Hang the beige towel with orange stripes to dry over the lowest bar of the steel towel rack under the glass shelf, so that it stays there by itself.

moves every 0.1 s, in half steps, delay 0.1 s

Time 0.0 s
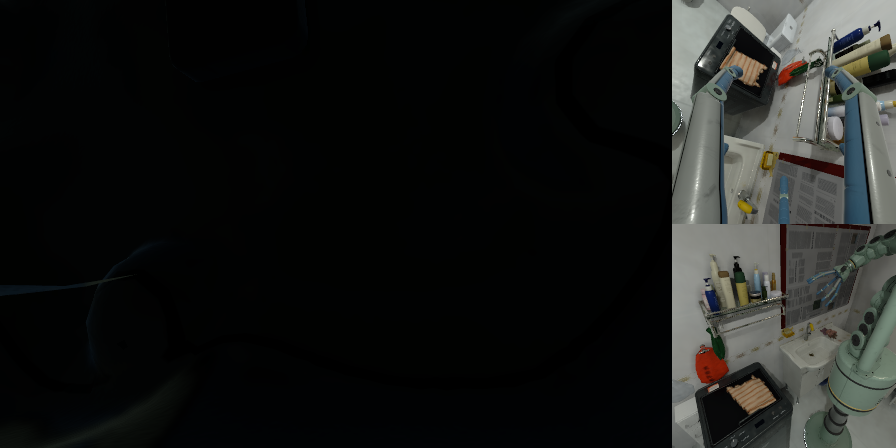C536 R505520288516566573599491488182t500400692i595469692m559581692r441581692l405469692e442458221

hold
R499504504500498498500t500501500
R496510509500496498500
R492520517499490494500t500503501i496501501m498497501r502497501l504501501
R490528525499484490500t500510503i485505504m491487504r509487504l515505504
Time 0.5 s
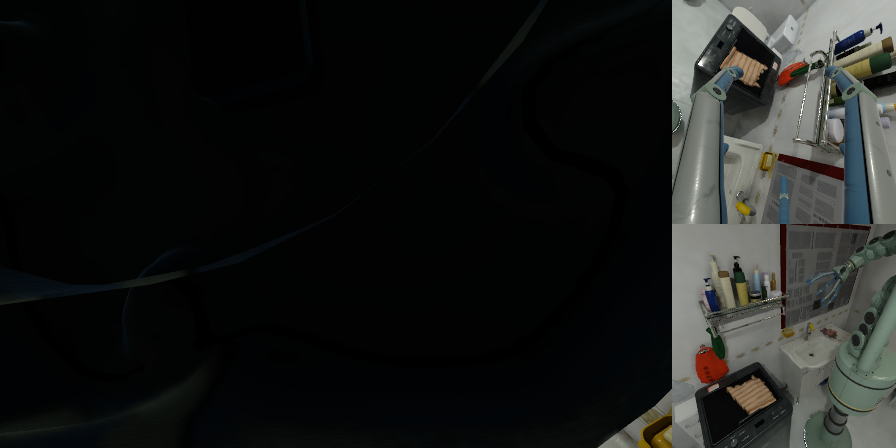C536 R504523290514566574599488491182t500401692i594469692m558580692r442580692l406469692e443459221

R487538536499480488500t500504500i496501500m498497500r502497500l504501500
R484548543498476484500t500504501i494502502m496495502r504495502l506502502
R482556550497472482500t500513502i482506503m489484503r511484503l518506503
R478560553497468480500t500500499i501500498m500500498r500500498l499500498
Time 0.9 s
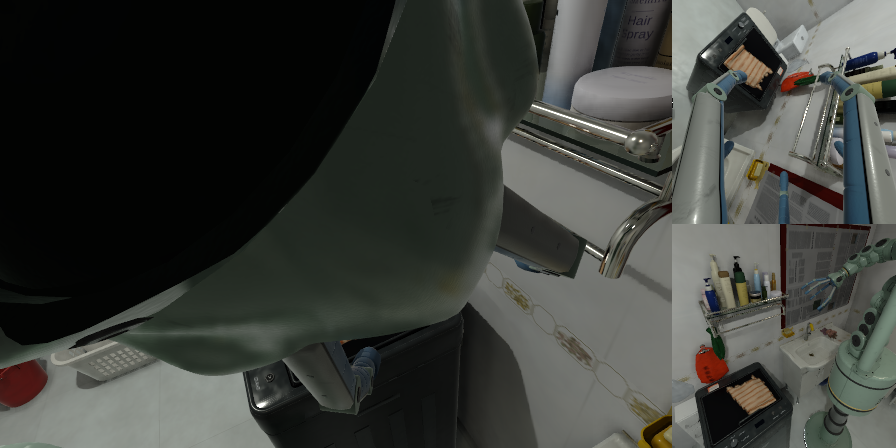C536 R500533299508566575597478509158t500413694i580474695m549568695r451568695l420474695e448465221

R479560555497468480500t500498497i507498496m504506496r496506496l493498496
R477560555497468480500t500497498i506498497m504506497r496506497l494498497
R479560557497470480500t500514501i483506502m489486502r511486502l517506502
R479560557497470480500t500504499i500500499m500500499r500500499l500500499
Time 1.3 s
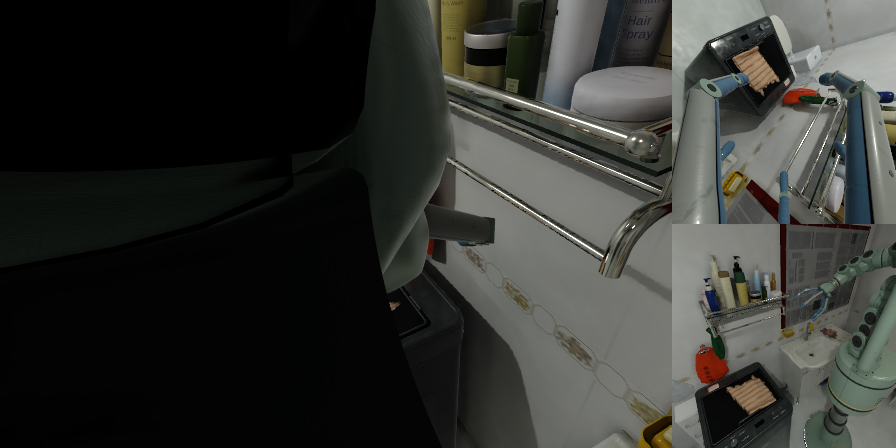C536 R495546311500567574588465532154t500416693i578475693m549567693r451567693l422475693e458471224

R479562557497470480500t500502498i500500498m500500498r500500498l500500498
R478562557496468478500t500502500i497501500m498498500r502498500l503501500
R482560558496470478500t500515502i477507502m486481502r514481502l523507502
R478560557497470480500t500502500i498501499m499499499r501499499l502501499
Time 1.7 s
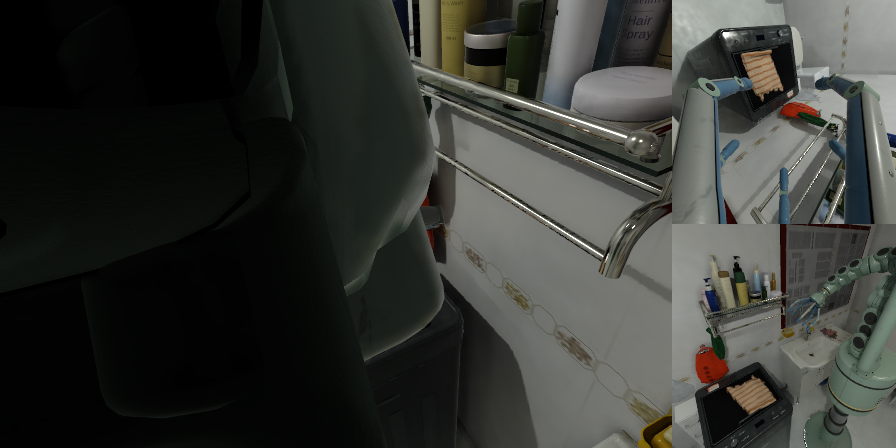C536 R490559323493569572572454552135t500424693i569478693m543559693r457559693l431478693e469478231

R476560558497470480500t500500499i503499498m501502498r499502498l497499498
R474560558497470480500t500497499i506498498l494498498
R476560560497470480500t500503500i498501500m498498500r502498500l502501500
R478562559497470480500t500506500i492503500m495493500r505493500l508503500
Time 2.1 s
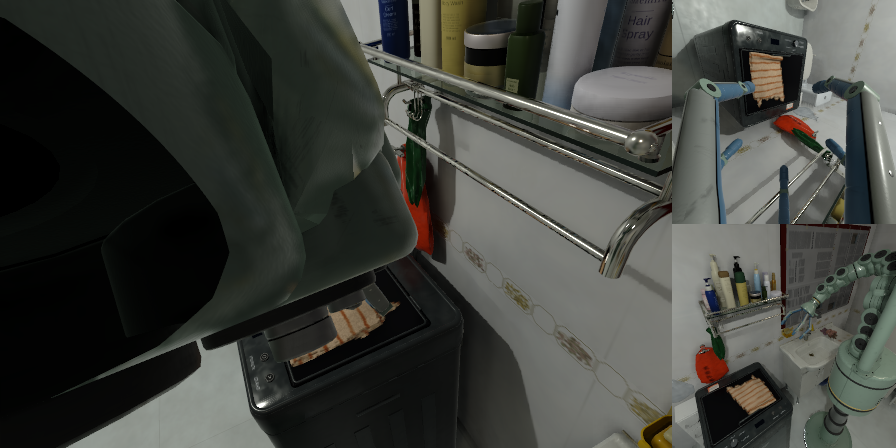C536 R485572336486572568551446568137t500425692i570477692m544560692r456560692l430477692e479484243

R480562559498470478500t500517500i478507500m486481500r514481500l522507500
R476564558498468478500t500503500i498501500m499498500r501498500l502501500
R478562557496470478500t500498500i502499500m501502500r499502500l498499500
R476562560497470480500t500496500
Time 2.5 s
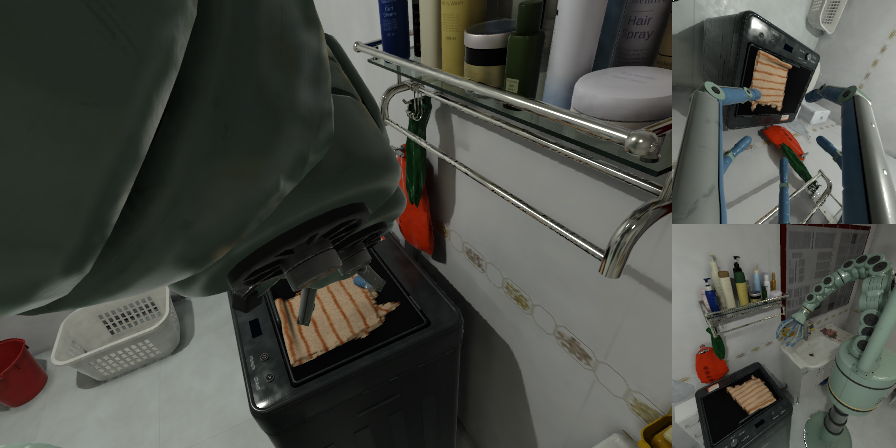C536 R480586348481576563525442578120t500432692i562480692m538553692r462553692l438480692e487492260

R476562560497470480500t500504500i498501500m499498500r502498500l502501500
R479560557498470478500t500507500i494502500m496495500r504495500l506502500
R477560555498470478500t500516499i480507499m488483499r512483499l520507499
R476558558498470478500t500504500i497501500m498498500r502498500l503501500
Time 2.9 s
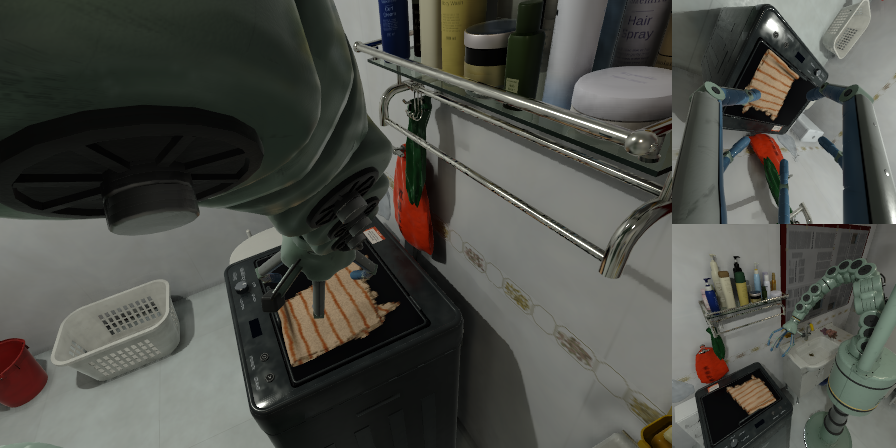C536 R475599360478580557498442581101t500441692i553483692m533545692r467545692l447483692e490499278

R478560559496470478500t500499500i501500500m500500499r500501500l499500500
R480562559496470478500t500498500i504499500m502503500r498503500l496499500
R476562560498470478500t500503500i497501500m498497500r502497500l503501500
R477562562498470478500t500505500l504501500
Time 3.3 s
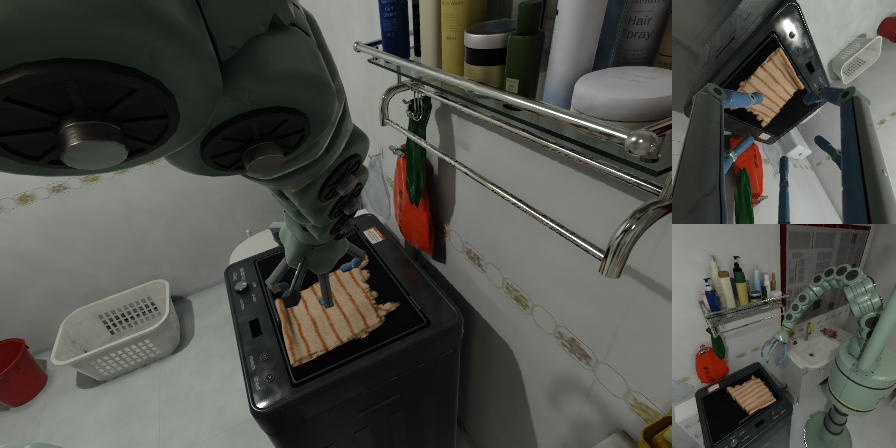C536 R470612372478584550471446579099t500443692i552483692m532544691r468544692l447483692e488507297

R476560560498470478500t500505500i495502500m497496500r503496500l505502500
R478560559498470478500t500505500i496501500r503496500l504501500
R478560557498470476500t500505500i495502500m497496500r503496500l505502500e448528594
R478558557498470476500t500505500i495501500m497496500r503496500l504501500e443524599
